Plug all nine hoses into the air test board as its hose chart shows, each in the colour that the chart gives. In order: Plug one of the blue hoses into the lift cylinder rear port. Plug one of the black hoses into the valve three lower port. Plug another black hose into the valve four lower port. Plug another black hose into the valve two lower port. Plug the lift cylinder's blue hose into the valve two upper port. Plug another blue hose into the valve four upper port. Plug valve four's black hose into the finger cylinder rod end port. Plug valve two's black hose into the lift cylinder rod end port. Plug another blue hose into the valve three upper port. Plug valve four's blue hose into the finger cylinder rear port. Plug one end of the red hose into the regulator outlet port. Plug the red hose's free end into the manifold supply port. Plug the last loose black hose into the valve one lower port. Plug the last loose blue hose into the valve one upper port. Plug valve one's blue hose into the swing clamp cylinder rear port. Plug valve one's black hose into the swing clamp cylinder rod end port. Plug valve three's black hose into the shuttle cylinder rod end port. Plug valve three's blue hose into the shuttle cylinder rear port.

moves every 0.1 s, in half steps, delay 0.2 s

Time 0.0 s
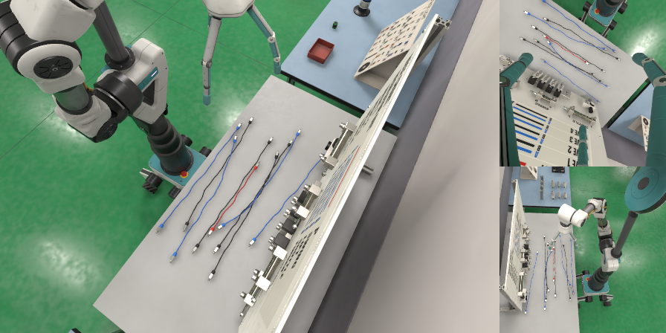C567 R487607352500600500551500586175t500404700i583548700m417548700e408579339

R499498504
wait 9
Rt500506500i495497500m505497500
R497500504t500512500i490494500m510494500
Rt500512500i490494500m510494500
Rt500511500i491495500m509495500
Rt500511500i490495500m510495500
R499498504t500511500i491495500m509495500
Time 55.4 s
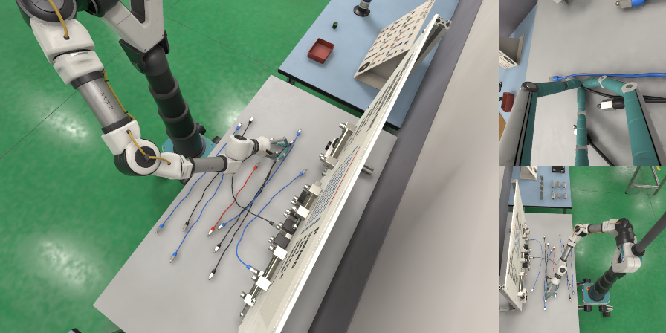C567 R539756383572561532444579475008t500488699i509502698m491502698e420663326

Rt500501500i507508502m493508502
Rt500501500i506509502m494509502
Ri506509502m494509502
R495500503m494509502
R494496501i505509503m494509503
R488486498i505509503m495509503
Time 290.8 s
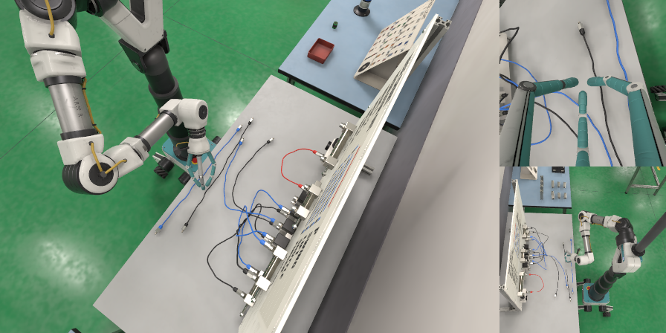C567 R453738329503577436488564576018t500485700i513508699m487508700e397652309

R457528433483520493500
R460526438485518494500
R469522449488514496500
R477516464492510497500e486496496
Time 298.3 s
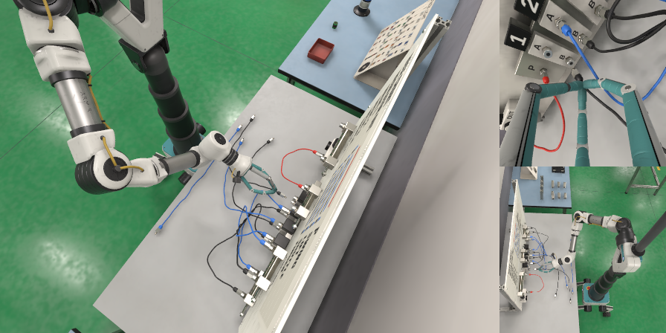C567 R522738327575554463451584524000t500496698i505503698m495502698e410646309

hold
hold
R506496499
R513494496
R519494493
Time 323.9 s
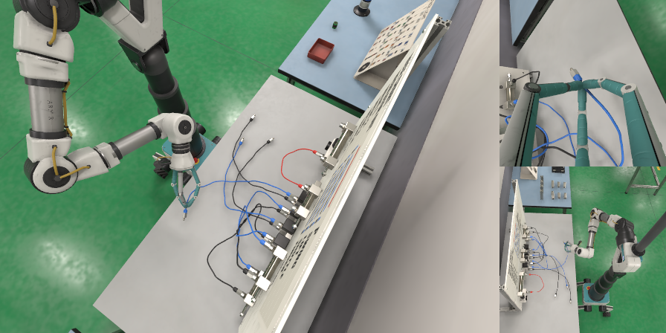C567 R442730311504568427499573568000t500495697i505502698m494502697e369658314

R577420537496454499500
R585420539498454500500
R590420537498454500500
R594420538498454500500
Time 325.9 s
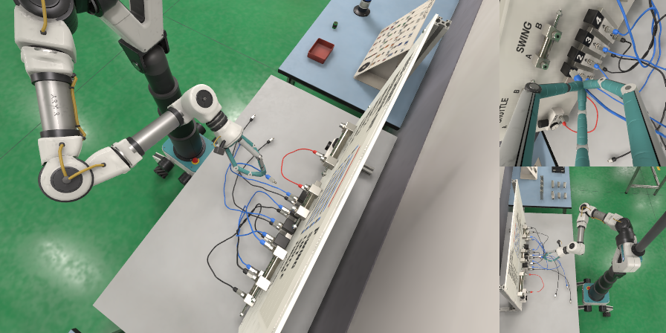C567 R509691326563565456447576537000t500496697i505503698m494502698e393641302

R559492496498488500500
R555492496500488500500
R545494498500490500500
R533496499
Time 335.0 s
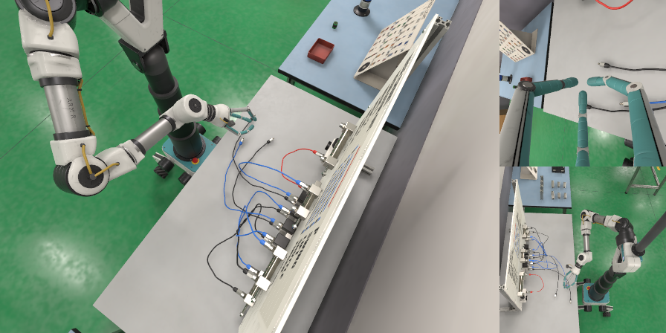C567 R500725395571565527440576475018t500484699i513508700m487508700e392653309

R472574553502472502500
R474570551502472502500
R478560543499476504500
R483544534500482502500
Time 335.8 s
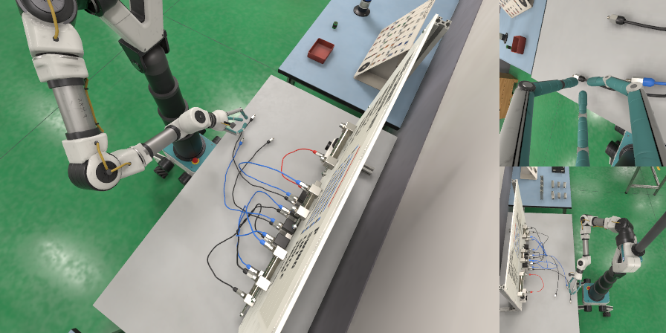C567 R492745410560567544447575460018t500484699i513508700m487508700e396659315

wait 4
R502500500
hold
hold
R500498502
hold
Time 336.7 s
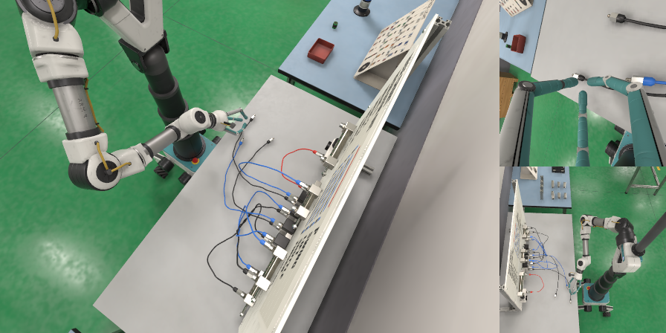C567 R492745409560567544447575460018t500484699i513508700m487508700e396660315

hold
R503504507500498500500
R508510511500496500500
R516522518500494500500
R521530523500492500500
R523536525500492500500
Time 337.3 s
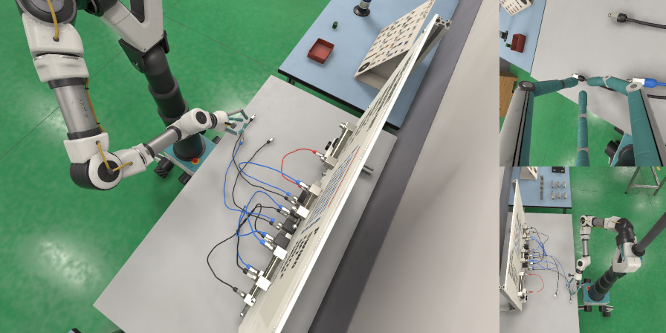C567 R493746410559566545447575460018t500484699i513508700m487508700e397660315

R522536527502492498500
R517534521
R508526513
R503516507500498500500
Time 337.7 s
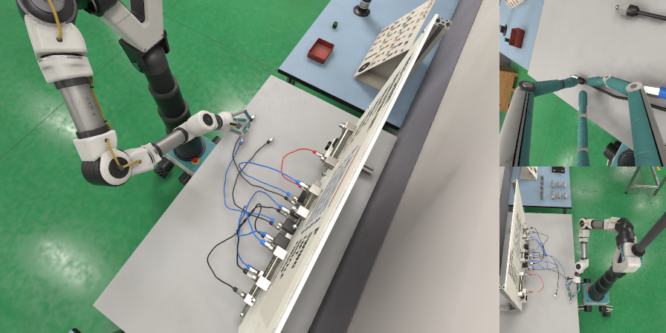C567 R496752414558566548449575458018t500484699i513508700m487508700e401663319

R501510504t500501500i499499500m502499500
Rt500504500i496497500m505497500
R500506502
Rt500504500i496499500m503499500
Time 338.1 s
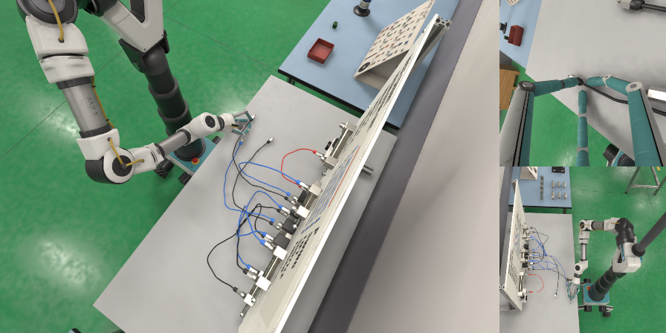C567 R497755415557566549450575458016t500485699i513507699m488506700e402666321

R500504502t500502499i496499499m504498498
R500504502t500509497i489495496m512494495
Rt500510496i487494494m514493494
Rt500506498i493497497m509497497
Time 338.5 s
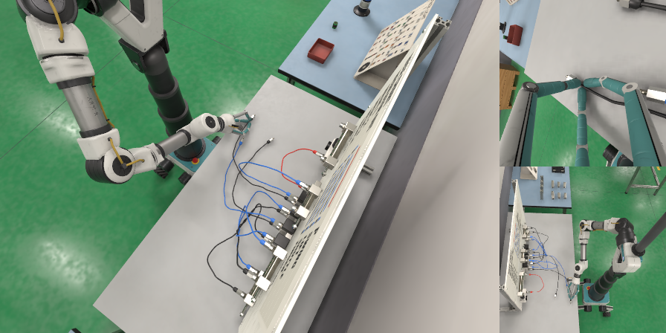C567 R497756415557566549450575458006t500489699i508503699m492503699e402666321

Rt500504499i493498498m509498497
Rt500504499i492497498m510497497
Rt500506499i490496497m511496496
Rt500507498i489495496m513495495
Rt500508497i487494495m515494494
Rt500510496i485494494m516493493
Rt500511496i484493494m518492493
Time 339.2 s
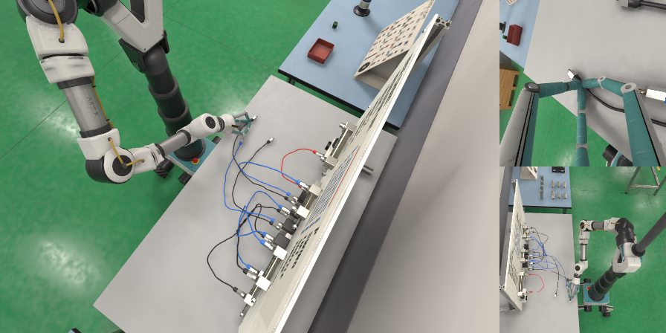C567 R497756415557566549450575458000t500493698i506502698m494501699e402666322

Rt500511496i483492493m519492492
Rt500512495i482491492m520491491
R500494502t500513495i480490491m522490490
R500488502500502500500t500514494i479490490m523489489
R499468496498506500500t500515494i478489489m524488488
R495446491498512500500
R493422477498520500500
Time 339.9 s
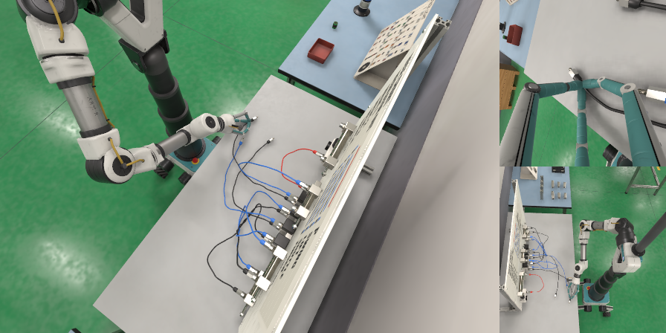C567 R497756415557566549450575458000t500494697i505502698m495501699e402666321

R489402464500528498500
R485394449500532498500
R481390439500534498500
R479392432500534498500
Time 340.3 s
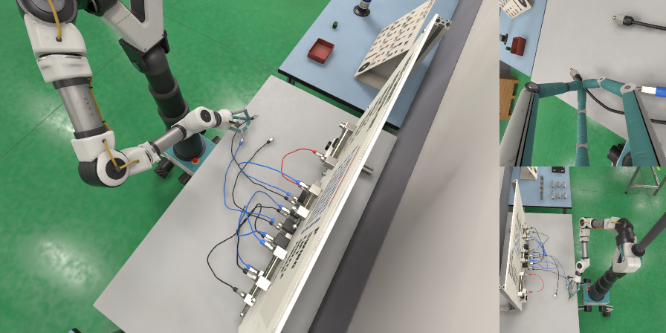C567 R496745411562566543446575462000t500495697i505502698m495501699e399662317

R478394428500536498500
R478396428500536498500
R476396426500536498500
R479400424498536498500
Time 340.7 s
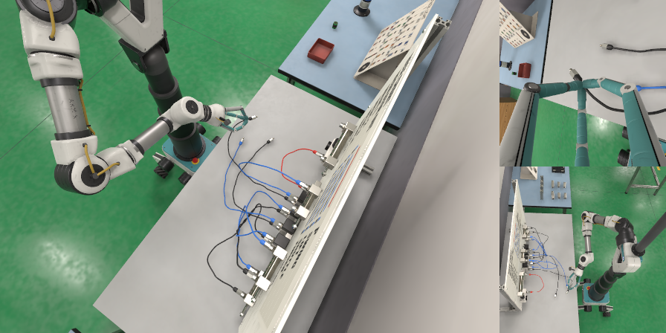C567 R494727399569565530440576473000t500495697i505502698m495501699e390655310

R483404421498536498500
R490412414498536498500
R497422407500536498500
R505432398498536498500
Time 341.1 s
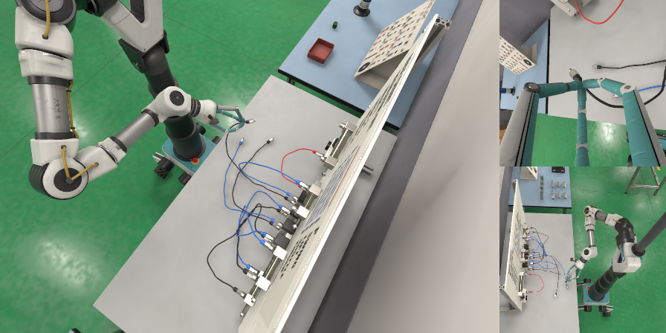C567 R490711385575565516437576486000t500495697i505502698m495501699e381648306

R509438394498538498500
R512440391498538498500
R514442391500538498500
R514442389500538498500
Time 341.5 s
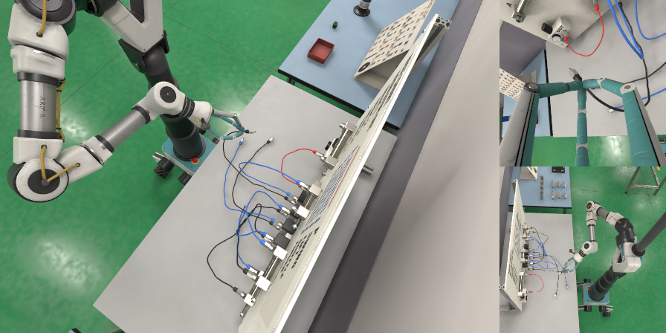C567 R490699368577564500436577499000t500495697i505502698m495501699e374642303

R514442391500536498500
R517446393498536498500
R518454402498532498500
R524468415498526498500
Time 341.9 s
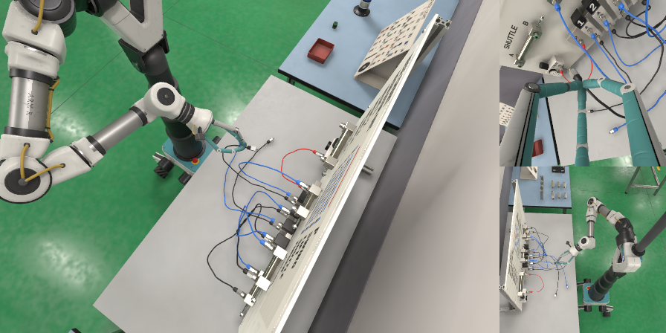C567 R492690348576563484438577513000t500495697i505502698m495501699e371635300

R530482430498520500500
R536494445498516500500
R539504453498512500500
R541508455500510500500
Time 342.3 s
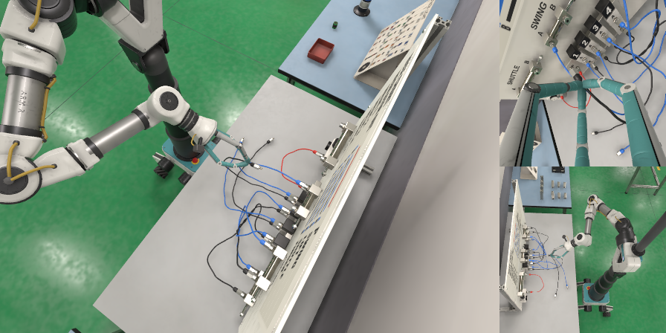C567 R496684332573563472441578522000t500495697i505501698m495501699e371632299

R541508455500510500500
R540508457500510498500
R540510459498510498500
R540510457498510498500
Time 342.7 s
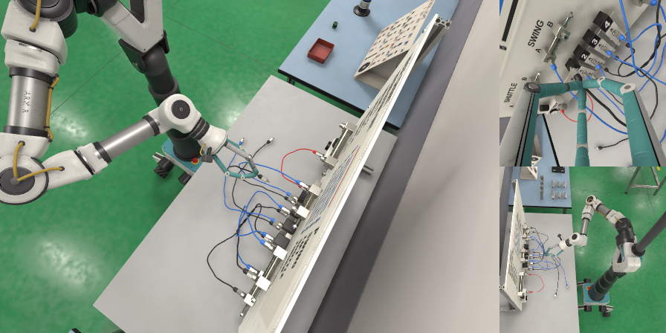C567 R502686323571563468443578526000t500495697i505501698m495501699e375632299

R540508457500508500500
R538508459500508500500
R536508461500508500500
R531506468
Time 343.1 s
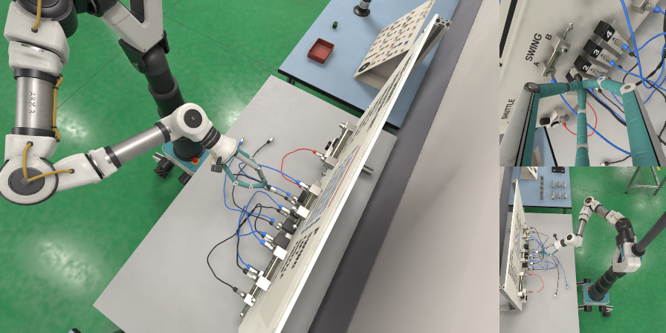C567 R509688315569562464445578529000t500495697i505501698m495501699e380633299

R524502475498506500500
R514500486
R507500497500502500500
R502498500
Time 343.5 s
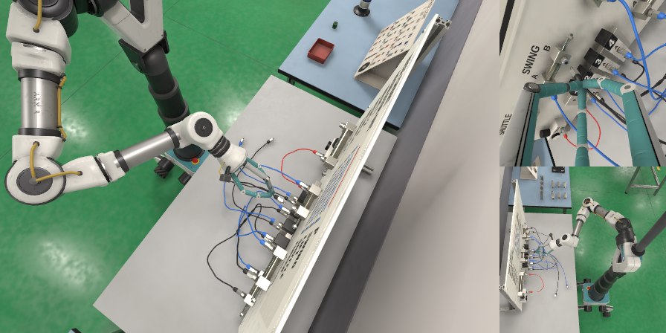C567 R514689308568562461446578531000t500495697i505501698m495501699e384634299

R500498502
hold
hold
R506498503
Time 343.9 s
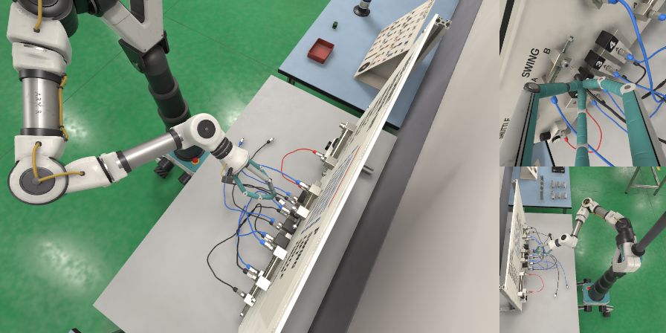C567 R515689308568562461446578531000t500495697i505501698m495501699e385634299

R512498502
R520498501
R520496499
R518496499
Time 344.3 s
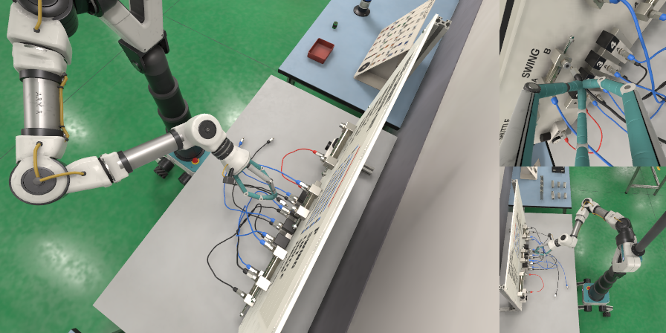C567 R516689307568562461446578531000t500495697i505501698m495501699e385634299

R515496496500498500500
R511496492500490500500
R506494487502484502500
R502492484502480502500
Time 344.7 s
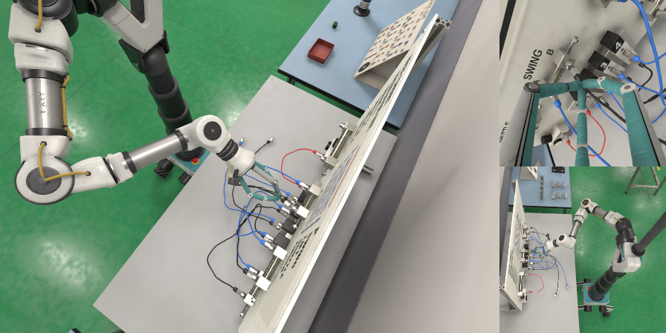C567 R519689306568562461446578531000t500495697i505502698m495502699e388634299

R502490484502482502500
hold
R503496494500494500500
R505496497
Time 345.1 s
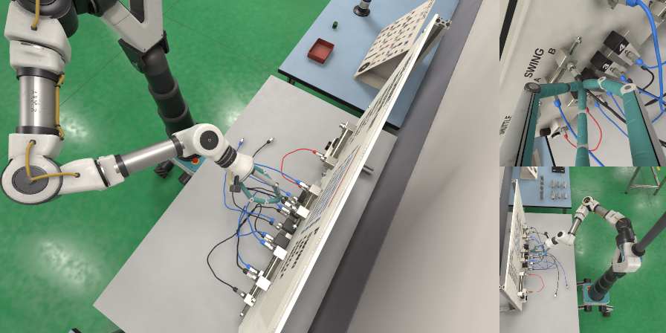C567 R520689305570564469442577526000t500496697i505502698m495502699e385631298

hold
hold
R509494495
R513494494
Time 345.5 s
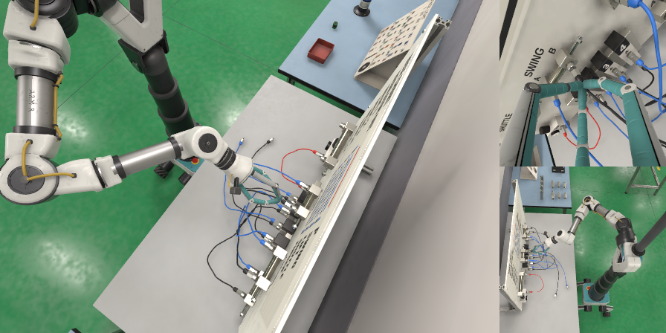C567 R519689305571564470441577525000t500496697i505502698m495502699e384630298

R518492490
R520492489
R522490487
R522488485
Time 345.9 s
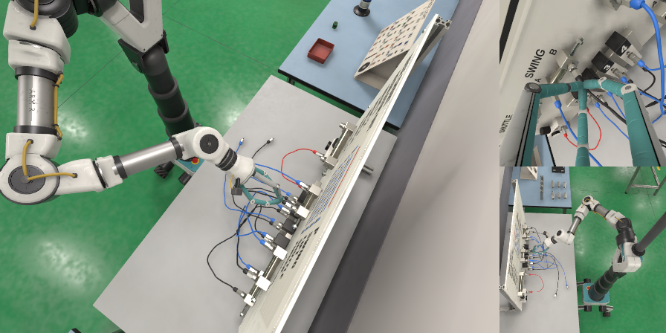C567 R520689304571564470441577525000t500497697i505503698m495503699e384630298

R525490483
R525490483
R522492485
hold
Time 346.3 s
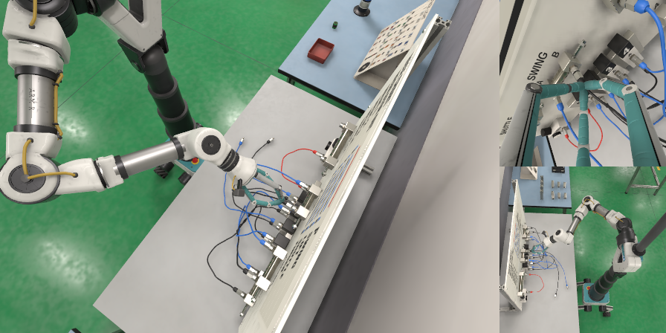C567 R522688303571564470441577525000t500498696i505505698m495505699e386629297

hold
hold
hold
R509494495
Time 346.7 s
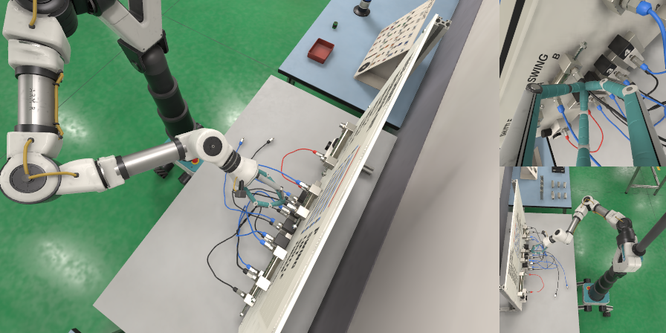C567 R522688302570565470441576526000t500499696i504507698m495506699e386629297

R504496499
R497498504
R493498507
R491500509
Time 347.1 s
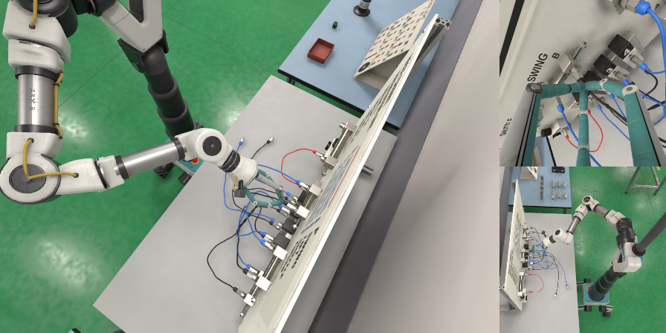C567 R522688303570564470441576526000t500499696i504506698m495505699e386629297

R488500510
R490498511
hold
hold
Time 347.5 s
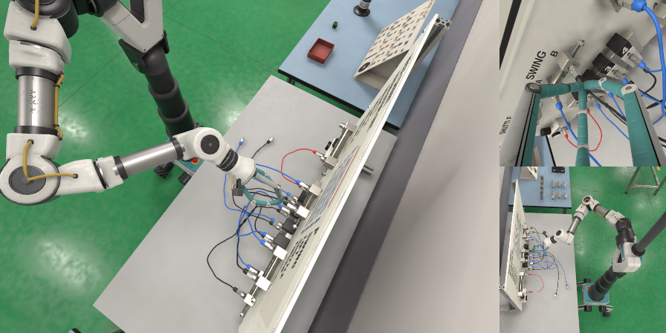C567 R521688303571564470441577525000t500497696i505504698m495503699e384630297

R495496505
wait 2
Rt500511496i481489491m521489490
R497496504t500502499i492495496m509496495
R499496504t500492502i504502500m497503499
Rt500489503i508505502m492506501
R499496504t500490502i509506501m491507501
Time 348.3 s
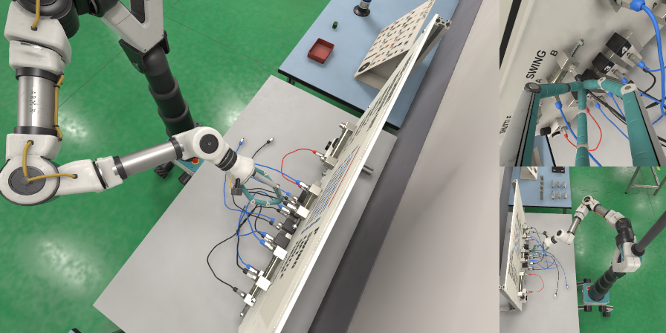C567 R520688304571564470442577525000t500496697i505503698m495502699e384630298

Rt500495501i506504501
Rt500499500i502501500m498501500
Rm501499500
Ri499499500
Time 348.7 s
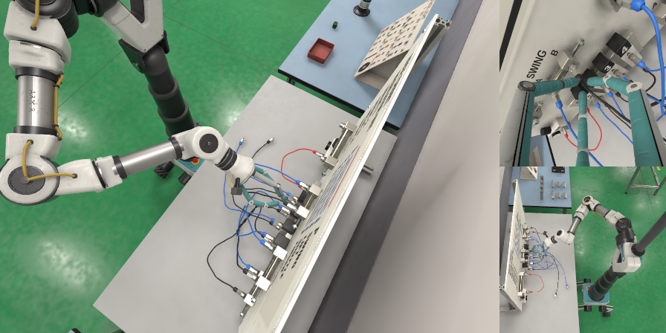C567 R520688304571564470442577525020t500484699i514508699m486508699e384630298

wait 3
R495492505
R488484512
R478472525500498500500
R468464542500494500500e475478494
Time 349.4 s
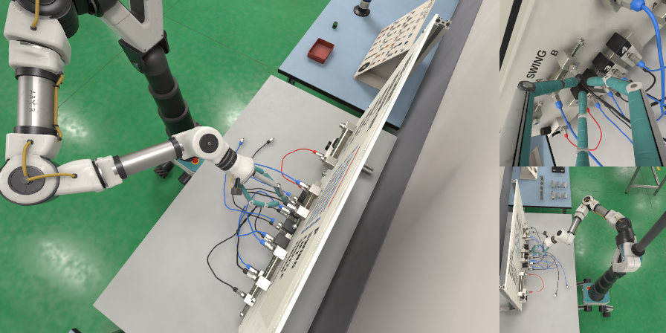C567 R520688304571564470442577525018t500484699i513507699m487508699e384630298

R462462569500490500500e473478494
R458466595500486500500
R457472617500480502500
R457480627500478502500
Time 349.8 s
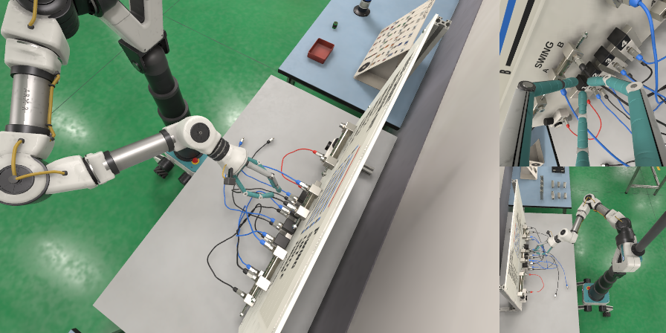C567 R515683311572564472441577523018t500484699i513507699m487507699e381627297

R463496630500476502500
R472516627500474500500
R480542622500470500500
R489562618500468500500
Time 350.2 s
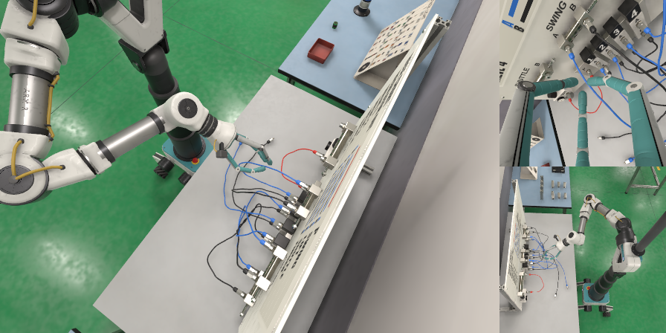C567 R509680332574564481438577516018t500484699i513507699m487507699e379628297

R494578614500468502500
R498584613500468502500
R500586611500468502500
R499588605500468500500
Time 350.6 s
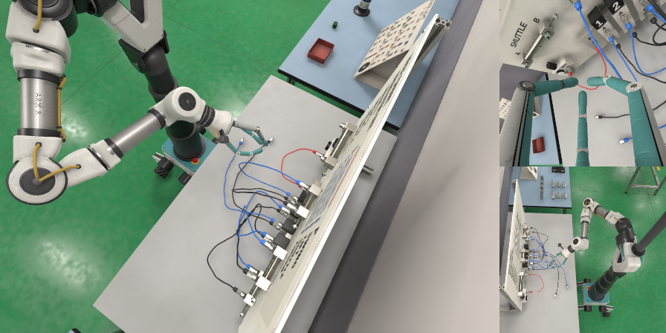C567 R507691352576564494436577504018t500484699i513507699m487507699e382635299

R499588591500468500500
R502590573500470500500
R502592553500472500500
R504594539502474502500
